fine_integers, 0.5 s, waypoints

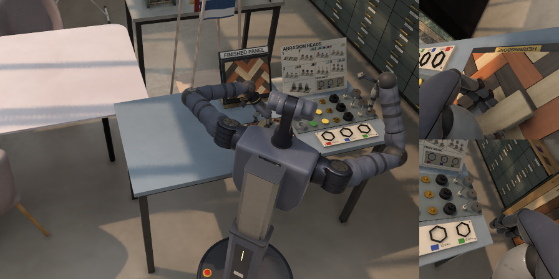R 572 -254 361, 0 0 -100, 100 0 0, 96, tips 15 -12 123, 21 106 124, 4 106 125, -13 107 122, -28 104 102. L 481 207 65, -1 0 -100, -1 100 0, 30, tips 15 -23 124, 24 -68 125, 6 -68 125, -11 -43 56, -22 -41 51. Base. Camera -1034 -210 1530, 63 29 -72, 47 -88 5
57187,-25427,36077,22216,22192,-20,9600,1496,-1198,12308,2110,10566,12424,395,10619,12530,-1254,10669,12163,-2815,10436,10223,48058,20738,6507,142,-31363,-9,3022,1475,-2285,12425,2394,-6783,12544,635,-6831,12542,-1052,-4251,5587,-2203,-4140,5112,0,0,0

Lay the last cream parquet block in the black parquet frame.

57169,-25443,36074,22221,22203,-12,9600,1493,-1192,12310,2113,10562,12425,393,10616,12531,-1256,10666,12164,-2816,10434,10224,54834,15970,5117,3,-31460,40,1541,1626,-4104,11951,2266,-5853,12364,595,-5968,12260,-1023,-4228,5623,-2140,-4106,5124,-9,0,1
